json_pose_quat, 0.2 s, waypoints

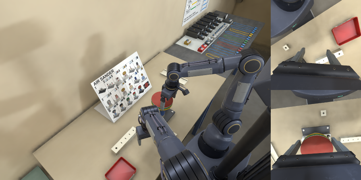R 365 -115 194, 0 0 -100, 2 100 0, 108. L 324 133 149, 0 0 -100, 57 82 0, 75. Base. Camera 89 508 969, 44 -54 -72, -77 -63 -1
{"right": {"position": [0.365, -0.115, 0.194], "rotation": [0.001, 0.012, 1.000, 0.000], "gripper": 0.108}, "left": {"position": [0.324, 0.133, 0.149], "rotation": [0.000, -0.297, -0.955, 0.001], "gripper": 0.075}, "base": [0.000, 0.000, 0.000]}

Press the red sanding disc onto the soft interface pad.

{"right": {"position": [0.365, -0.115, 0.191], "rotation": [0.000, 0.007, 1.000, 0.002], "gripper": 0.099}, "left": {"position": [0.324, 0.132, 0.149]}}
